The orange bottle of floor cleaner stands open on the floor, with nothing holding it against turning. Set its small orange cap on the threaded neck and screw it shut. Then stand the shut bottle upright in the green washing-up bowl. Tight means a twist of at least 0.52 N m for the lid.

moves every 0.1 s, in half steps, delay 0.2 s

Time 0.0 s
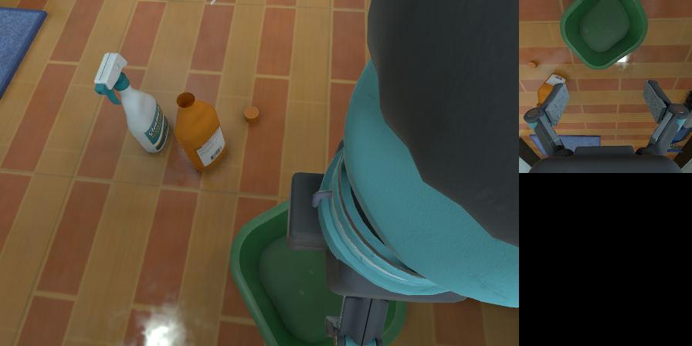C568 R514562260500600500491500400096e588449289

hold
R499508512500490500500
R497522530500476500500
R493538555500464500500
R489552579500458500500
R488562591500454500500
R486566594500450500500
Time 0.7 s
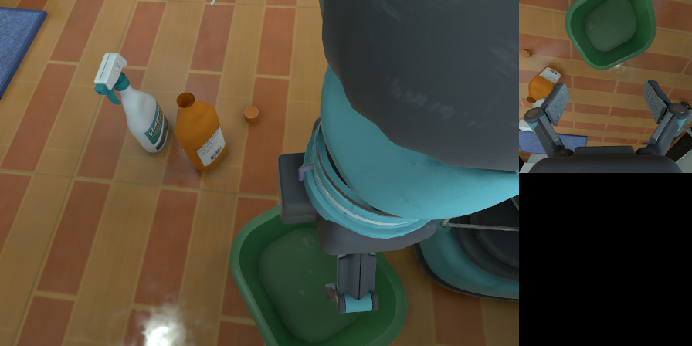C568 R513570271500600500515500401096e584450292

R486564594500446500500
R486560592502444502474
R484560590502440502500
R480562592502438502500
R480564594502438502500
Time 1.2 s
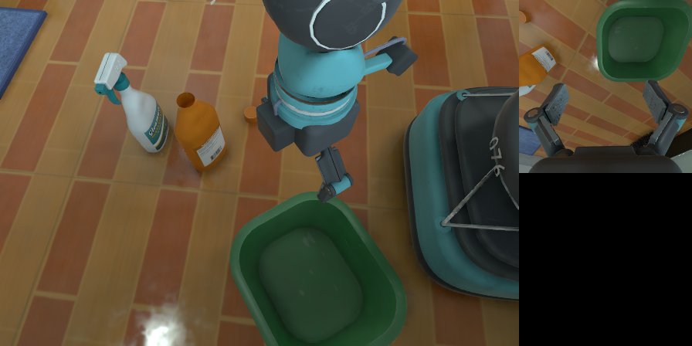C568 R508587296500600499561499421096e571456300

R484564592502438500500
R486562592502436500500
R486560592500436502500
R486558592500436502500
R484558594502436502500
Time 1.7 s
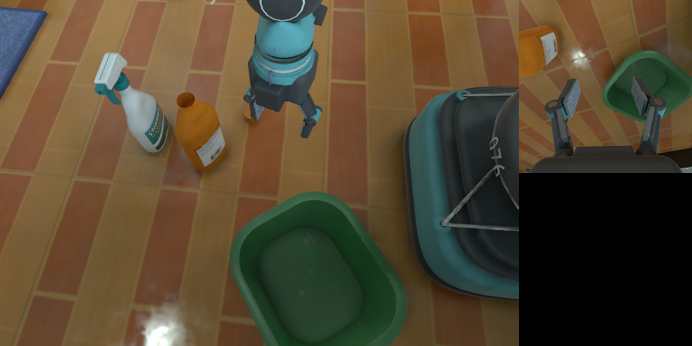C568 R504604321501600499595499468070e558466313

R484560594502436502500
R482562592502438502500
R480564590502440500500
R480566588502442500500
R479574580500446502500
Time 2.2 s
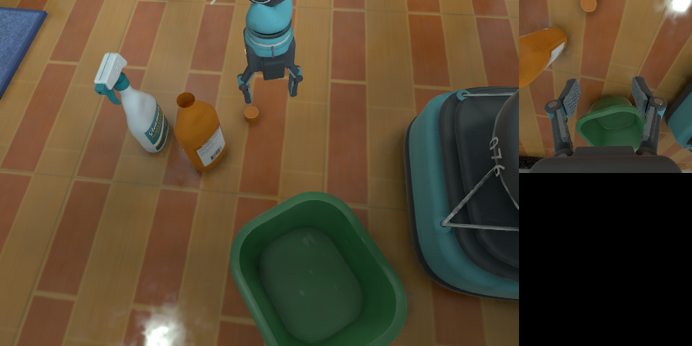C568 R499620345500600499597500525070e548480329

R476582572500448502500
R473592561502450502500
R472598549502454502500
R472592529502462502500
R475578508502472502500
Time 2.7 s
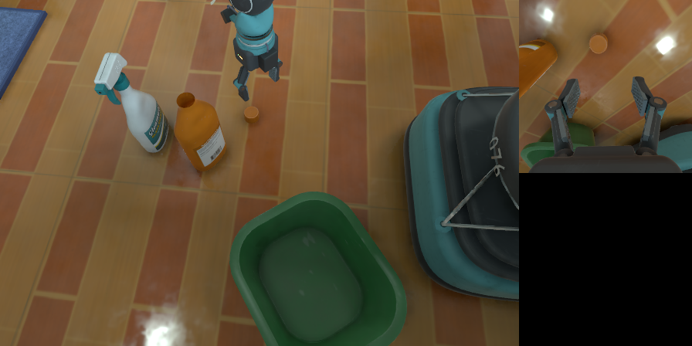C568 R493643363500600499575500567070e539503343

R479556494502484502500
R487538489500494500500
R491520493
hold
hold
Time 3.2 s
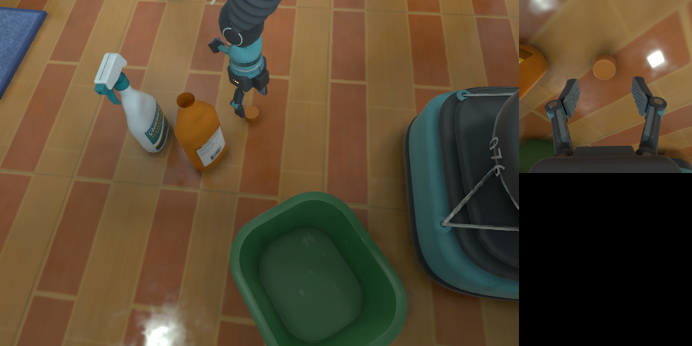C568 R489657363501600499565500576070e534516344

hold
R500504500
R500524500
R500544502500500500486
R500550502
R498542502
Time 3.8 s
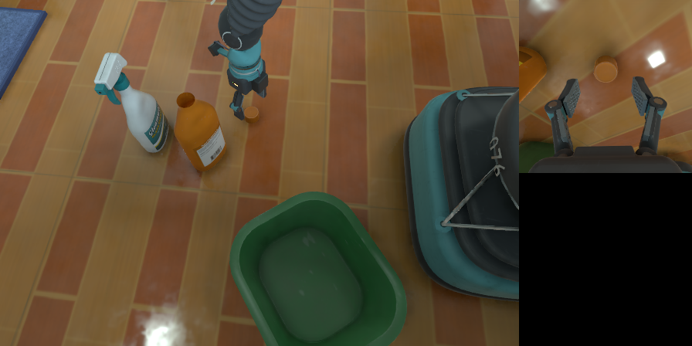C568 R488661363500600500565500576070e532520344

R498528500
R500514500
R500504500
hold
R500500500500500500460
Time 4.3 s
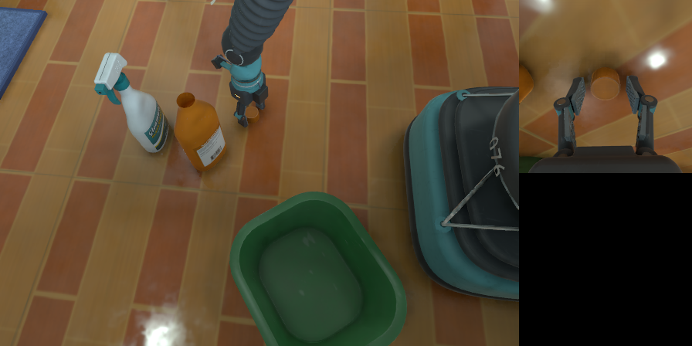C568 R488669364500600500565500576056e531526345

R500500500500500500460
R500500500500500500460
R500500500500500500490
R500500500500500500490
R500500500500500500490
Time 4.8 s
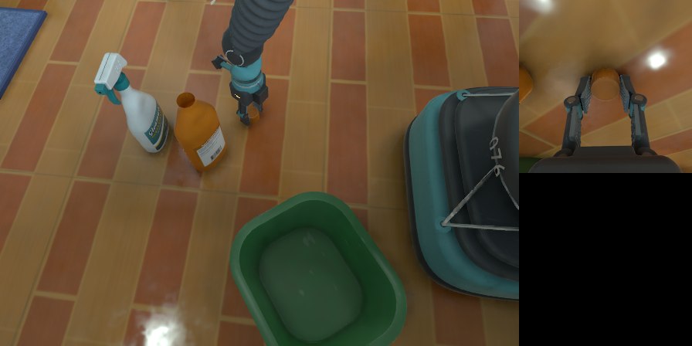C568 R488669364500600500565500576038e531527345

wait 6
R498478500
R498454500
R496426496500498500500
R497410492500496500500
R489402489500494500500
R482404483500494500500
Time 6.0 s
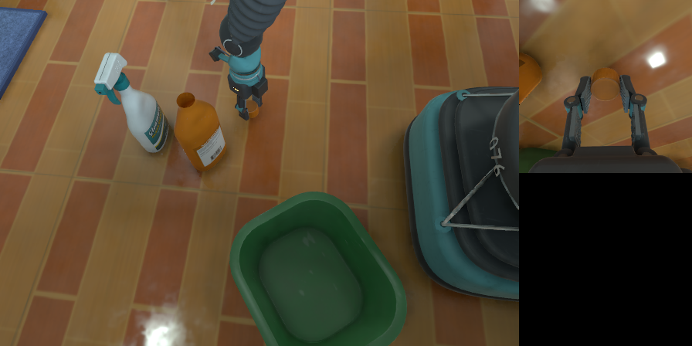C568 R488657363500600500564500577038e534514343

R478406480500492498500
R478406478500492498500
R478408476500492498500
R476406478500492500500
R474408478498492500500
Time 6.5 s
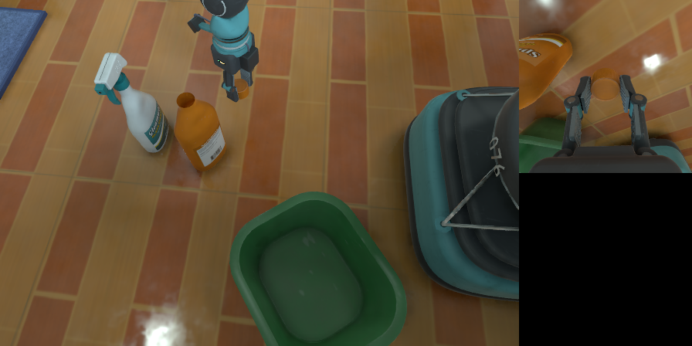C568 R482629357500600500558500581038e539496336

R472408476498492500500
R472408474500492500500
R467412471500492500500
R454432456500492500500
R445456447500492498500
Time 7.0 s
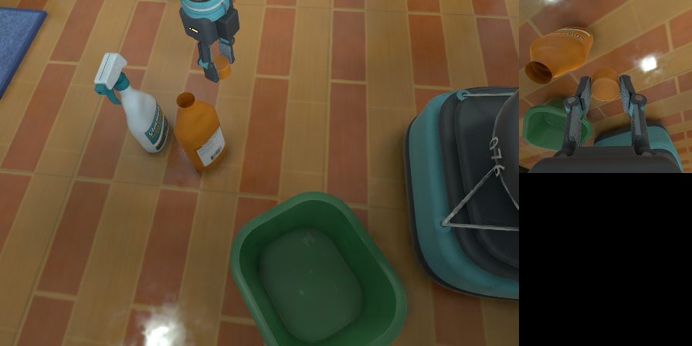C568 R476607351499600500552500585038e545483329

R447488446500492498500
R458512458500494500500
R471520470498496502500
R482514481498496502500
R491508493
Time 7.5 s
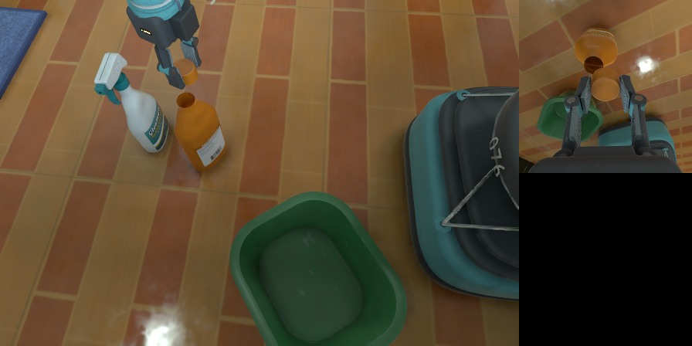C568 R463601339501600500547499589038e540488322

R498504498500498500500
hold
hold
R504510498
R505522493
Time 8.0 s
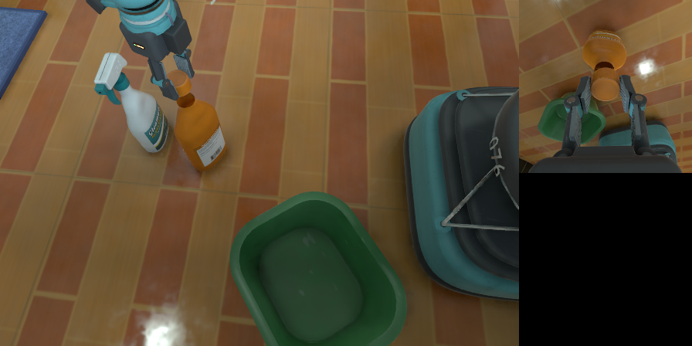C568 R462602337500600500545500589038e539489321

R506528495
R502526498
R500524500
R500524500
R504530500
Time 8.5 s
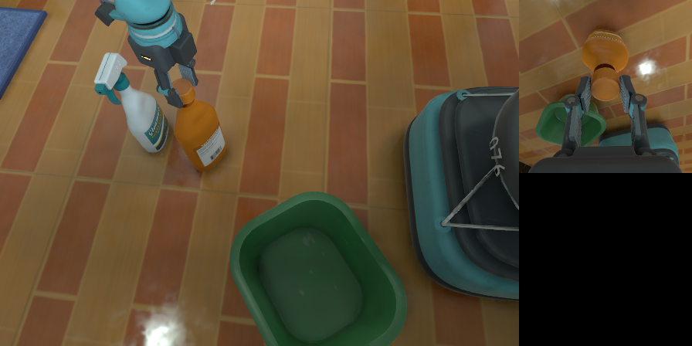C568 R462607337499600500545500589038e538491321

R506534497
R504532498
hold
hold
R502510500
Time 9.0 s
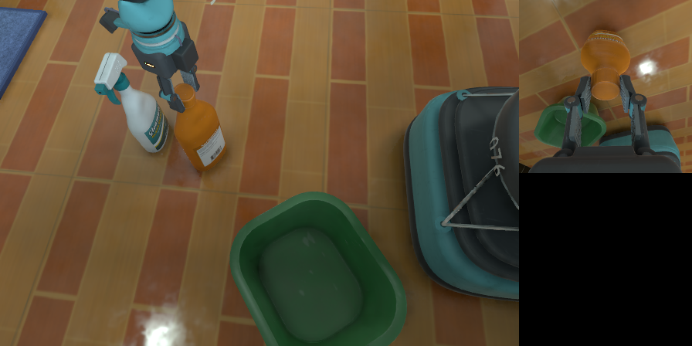C568 R462610337500600500545500589038e537493322

hold
R502514500
R502516500500508500500
R504518498500546500500
R504516498502586500500
R502516498502608500500
R500516498500612502500
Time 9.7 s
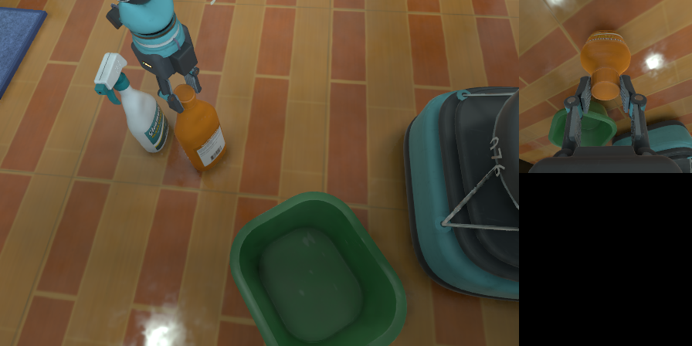C568 R463611336501600500571500571038e537493321

R502516500500612502500
R502516500500614502500
R502516500500614500500
R502516502500614500500
R502516502502612500500
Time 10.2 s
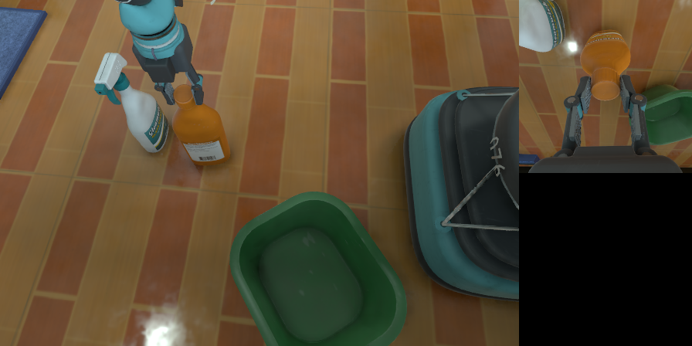C568 R462611336500600499597500476038e537493322

R502516502502612498500
R502516502502612498500
R502516502502612498500
R504518502502614498500
R504518502502614496500
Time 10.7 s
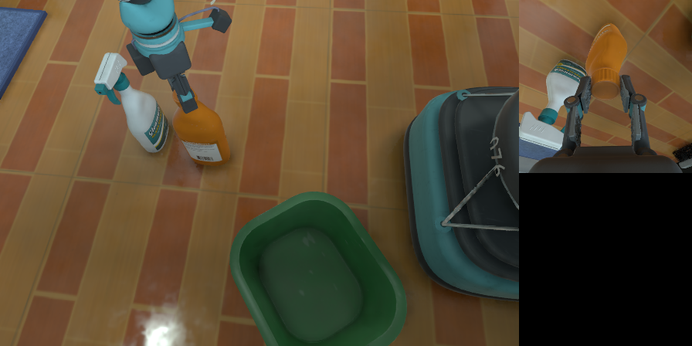C568 R462611336499600499530500404038e537493322

R504518500500612496500
R506518499500612496500
R506518499500612496500
R506520499500612496500
R506520499498612496500
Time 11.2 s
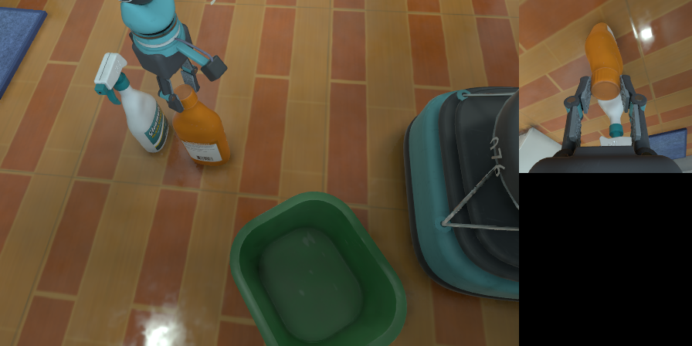C568 R462611337499600501426499433038e537493322

R506520497498614498500
R506520497498614498500
R504520498498606496500
R502514498498566498500
R500508498498526498515
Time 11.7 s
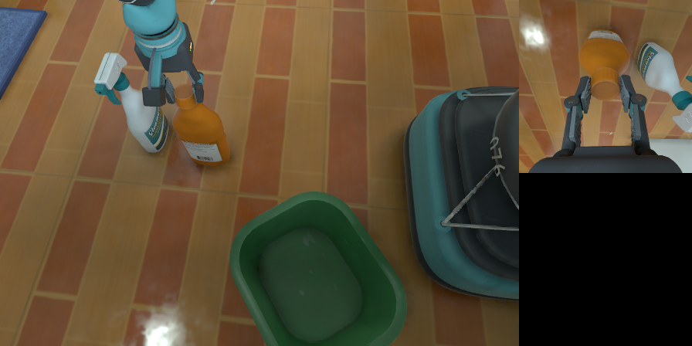C568 R462611337499600501403499523038e537493322

R500506498498506498512
hold
hold
hold
hold
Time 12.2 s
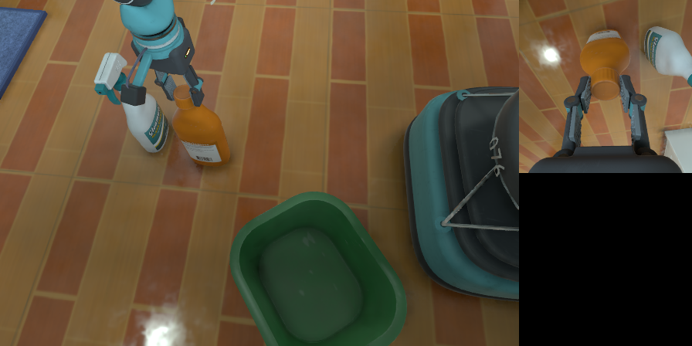C568 R462611337500600501404500528038e537493321

hold
hold
R500496500
R500478498
R500460498
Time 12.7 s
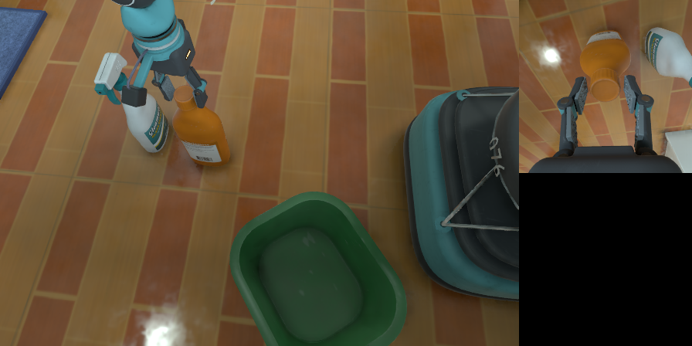C568 R462612337500600500404500528050e536494322

R498466498
R498486500
hold
hold
R502500500500500500476
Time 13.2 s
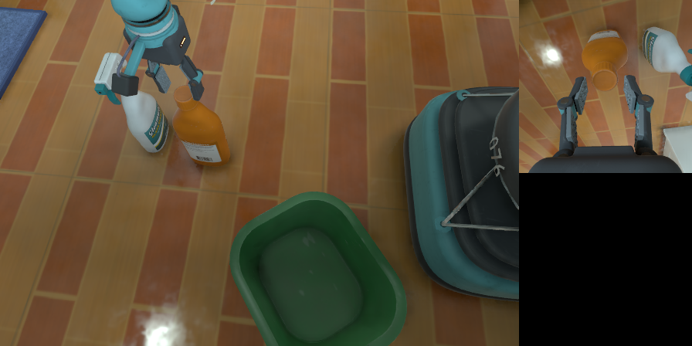C568 R462606337500600500404500528050e538490321

hold
R500500500
hold
hold
hold
hold
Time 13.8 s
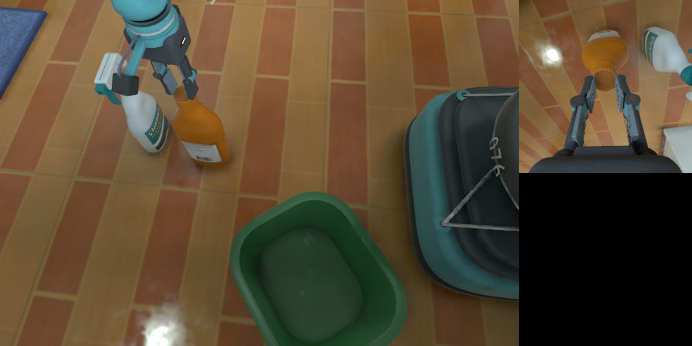C568 R462606337500600500404500528026e538490321

hold
R502508502
R502516502
R504522502
R506532499498500498500
R508546497
R512558497500506496500
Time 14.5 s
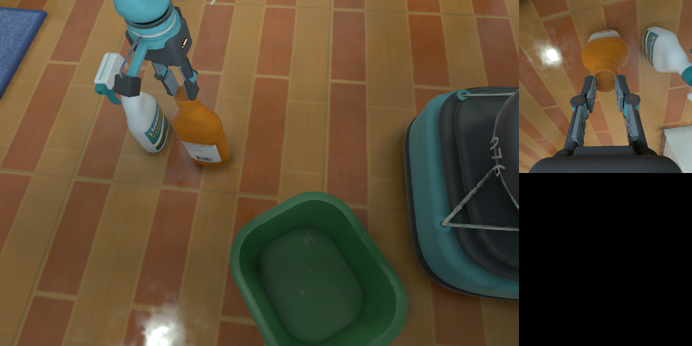C568 R462607337500600500404500528027e538491321

R512560497500540496500
R512560497500574496500
R512560497500584496500
R512560497500576496500
R512560497500548496500
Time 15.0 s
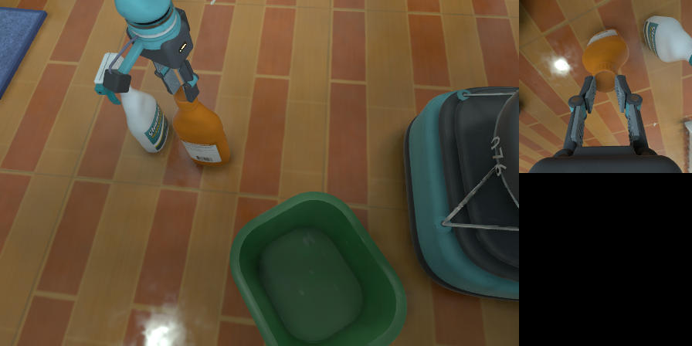C568 R463607337500600500420500560029e538491321

hold
hold
hold
R512560497500536496500
R512560497500570496500
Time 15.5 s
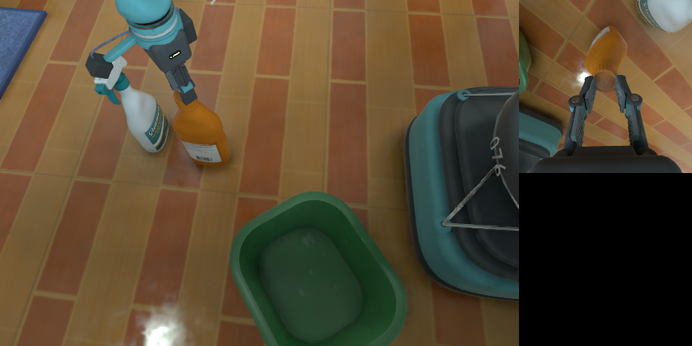C568 R463607337500600500440500580029e538491321

R510560499500580496500
R510560499500572496500
R510560499500544496500
hold
hold
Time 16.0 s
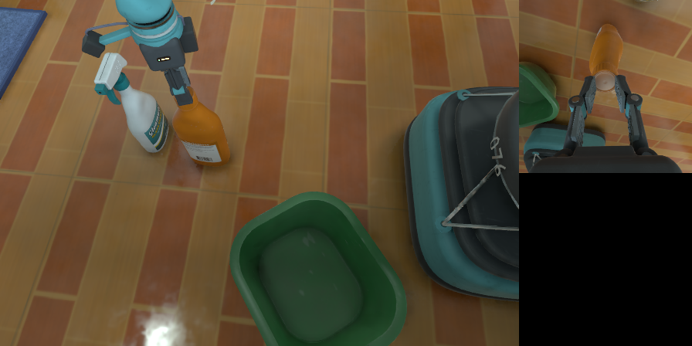C568 R463607337500600499491501600029e538491322

hold
R506542499
R504526500502502498500
R502508500
R500494500502492500500
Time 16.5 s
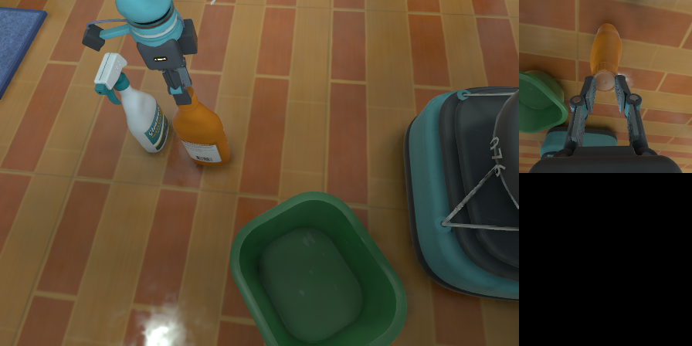C568 R463607337500600500494500600027e538491321

R500490500500454500500
R500492500500414500500
R500500502500394500500
R500502500500390500500
R500500500500390500500
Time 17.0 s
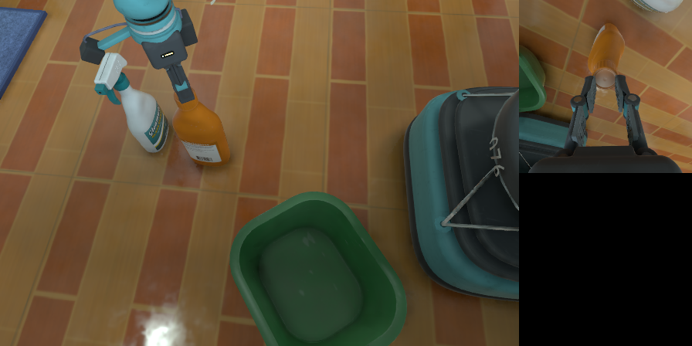C568 R463606337500600500436500577026e539490321

R500500500500388500500
R500500500500388500500
R500502500500390500500
R500502500498390500500
R500502500498390500500
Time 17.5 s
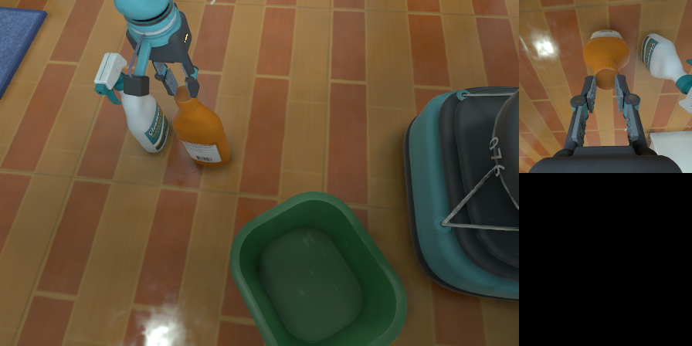C568 R463606337500600500400500495026e539490321

R500500500500390500500
R500500500500388500500
R500500500500388500500
R500500500500390500500
R500500500500390500500
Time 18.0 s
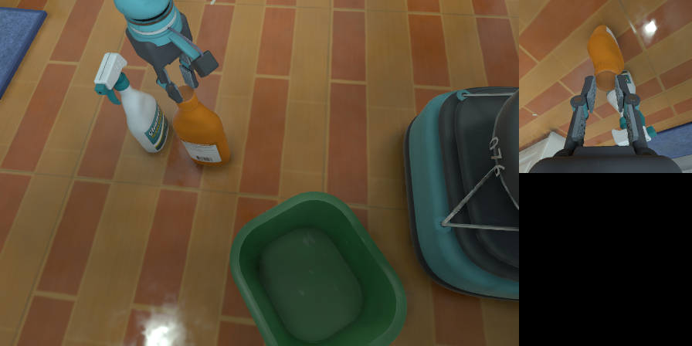C568 R463606337500600500453500412026e539490321

R500500500500388500500
R500502500500388500500
R500502500500398500500
R498508500500436500500
R500514500500476500500
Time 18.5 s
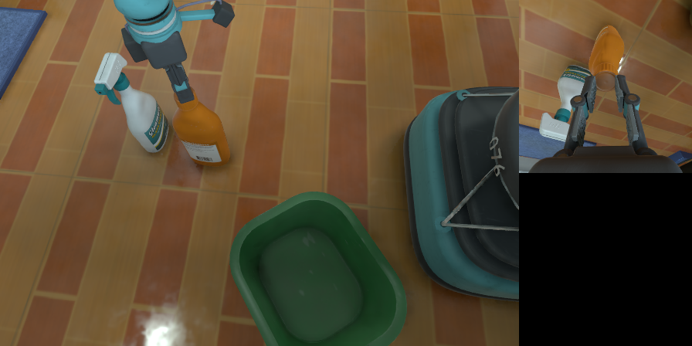C568 R463606337500600500550500413026e539490321

R504522500
R506530497
R508544497500500498500
R512556497500508496500
R512560497499546494500
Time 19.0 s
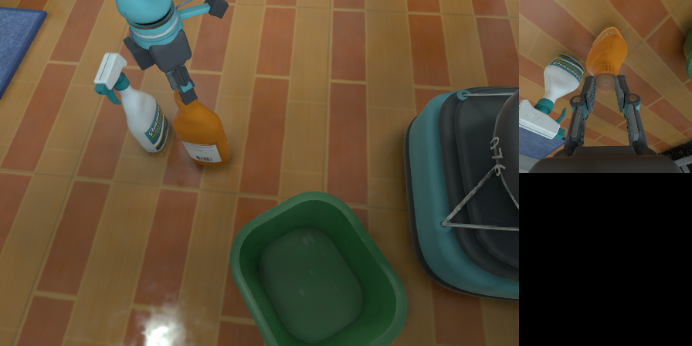C568 R463607337499600500559501419028e538491321

R512560497499588494500
R512560499500608496500
R512560499500614496500
R510560499500614496500
R510560497502614496500
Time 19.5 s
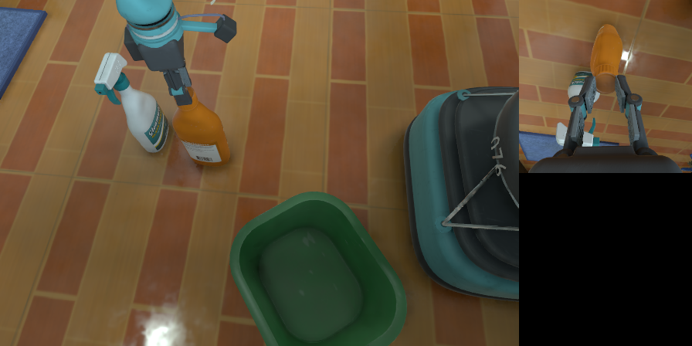C568 R463607337500600500490500401029e538491321

R510560497502614496500
R510560499500606496500
R510560499500568496500
hold
hold
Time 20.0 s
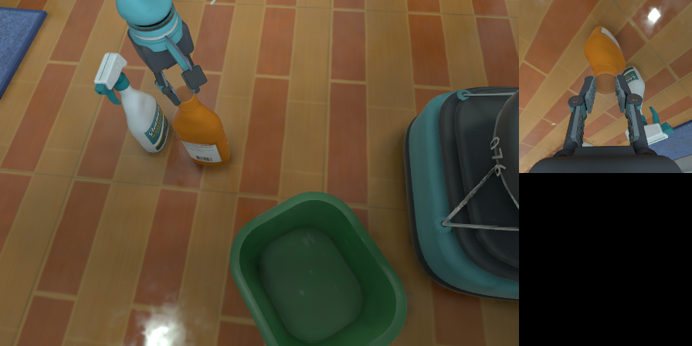C568 R463607336500600500416500446029e538491321

hold
R512558499500544496500
R512558501500586496500
R512560501499604494500
R512560501499606494500
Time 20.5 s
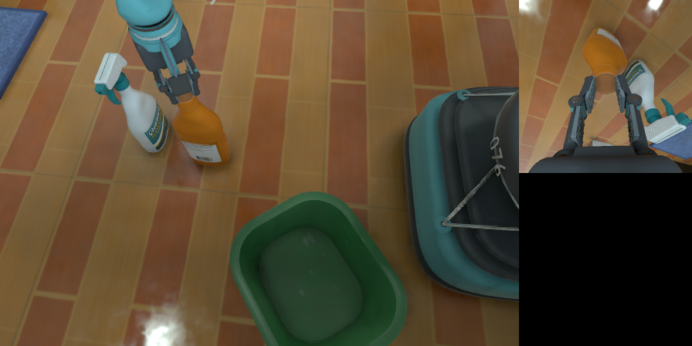C568 R463607336499600500403499474029e538491321

R512560501501608494500
R512560501501608494500
R514560501499608494500
R514560501499606494500
R514560501501600494500
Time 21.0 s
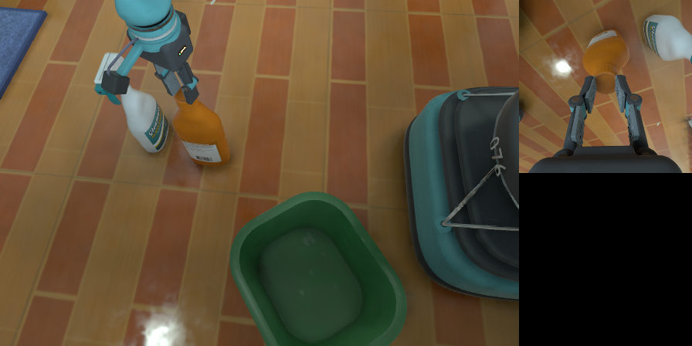C568 R462608336499600500431500572029e538492321

R514560501501588494500
R516560499499556494500
hold
R516560497497510494500
hold
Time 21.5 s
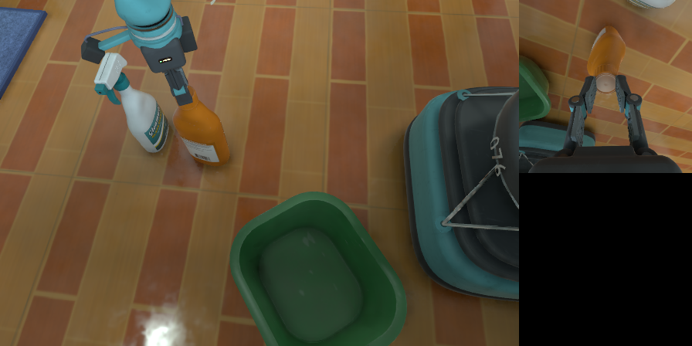C568 R462608337499600501472499596029e538492321

hold
R510540501498506496500
R506520503
R502506504
R500494502498504498529
R500492502
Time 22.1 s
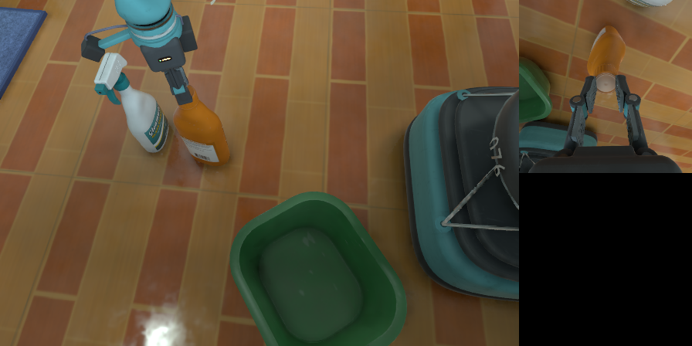C568 R462607337500600500474500597026e538492322

hold
hold
hold
hold
hold
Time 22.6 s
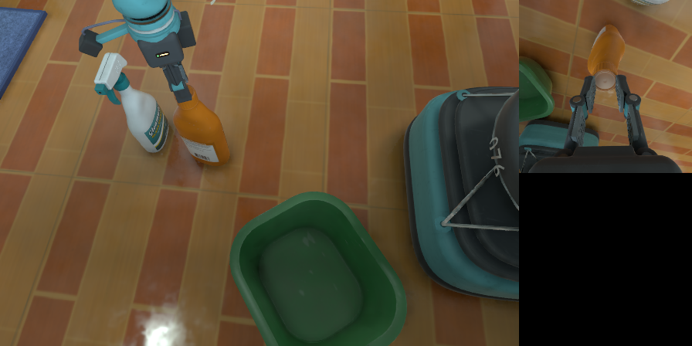C568 R462606338501600500475501597040e538491322

hold
R500504500
R500522500
R500538500
R500534500
R500516500
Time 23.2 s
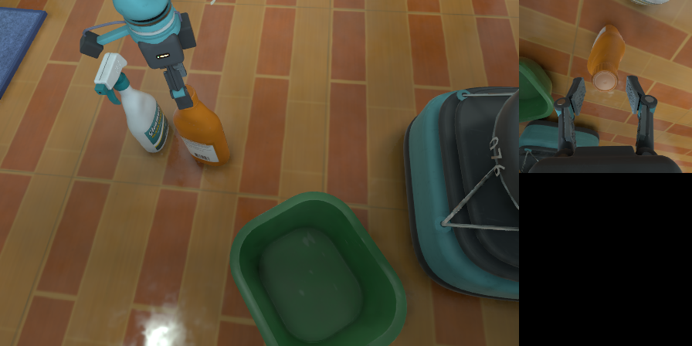C568 R462609338501600499475501597056e537493322

R500506500
hold
R500500502500500502460
R500500500500500502460
R500500500500500500460
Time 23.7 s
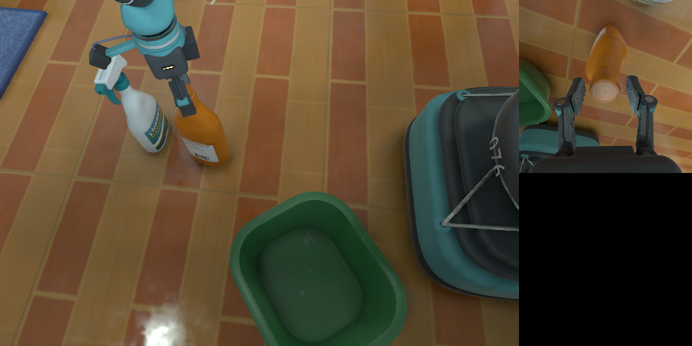C568 R462613338501600500475501597056e536494322

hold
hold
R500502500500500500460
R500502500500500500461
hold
